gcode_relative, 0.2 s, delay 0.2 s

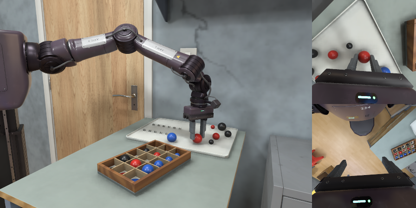R 307 17 470, 0 0 -100, 0 100 0, 110. L 357 724 37, 0 0 -100, -1 -100 0, 36. Base. Camera 1013 222 336, -88 43 -21, 44 90 1

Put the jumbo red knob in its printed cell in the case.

T2 G91 G1 X7.9 Y-23.3 Z22.2 A-0.1 B0.0 C-1.5 S0.0
